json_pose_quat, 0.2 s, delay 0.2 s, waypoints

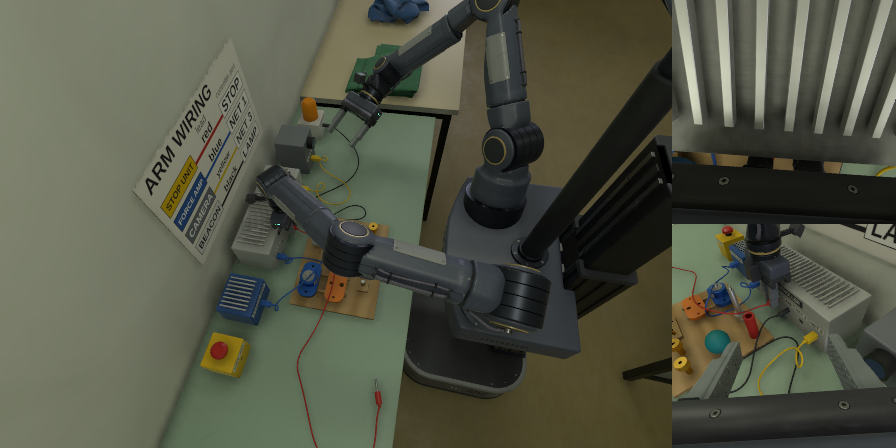R 510 -245 204, 48 75 -45, 85 -53 0, 80. L 624 -1 45, -3 0 -100, 0 -100 0, 14. Base. Camera 288 509 982, 19 -49 -85, -97 -22 -8
{"right": {"position": [0.510, -0.245, 0.204], "rotation": [0.253, -0.747, -0.411, -0.458], "gripper": 0.080}, "left": {"position": [0.624, -0.001, 0.045], "rotation": [0.001, -1.000, 0.002, 0.015], "gripper": 0.014}, "base": [0.000, 0.000, 0.000]}

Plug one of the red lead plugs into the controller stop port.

{"right": {"position": [0.511, -0.245, 0.204], "rotation": [0.253, -0.747, -0.411, -0.457]}, "left": {"position": [0.623, -0.002, 0.045], "rotation": [0.001, -1.000, 0.003, -0.003], "gripper": 0.000}}
